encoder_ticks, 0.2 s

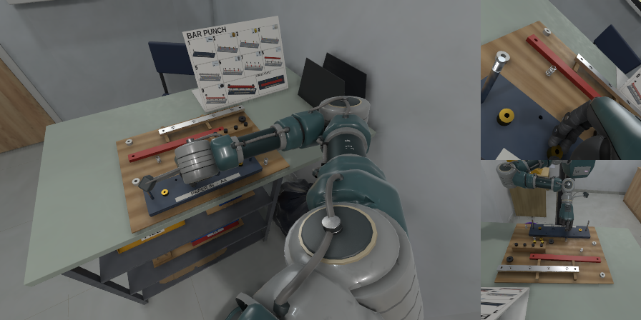R joints 55 69 -71 133 33 -85 84, 448 -230 841, 1 -4 -100, 94 -33 2, 8, tips 14 35 124, 24 57 125, 6 58 125, -10 43 56, -22 42 51. Torso joints 629. Base. Camera 104 -62 1347, 43 -48 -76, -75 -67 0
2670,2829,1238,3566,2420,1077,3005,8,14,35,124,24,57,125,6,58,125,-10,43,56,-22,42,51,629,0,0,2048

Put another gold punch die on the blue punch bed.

2669,2831,1238,3566,2421,1078,3005,0,16,48,120,22,49,122,6,52,122,-10,42,56,-22,42,51,629,0,0,2048
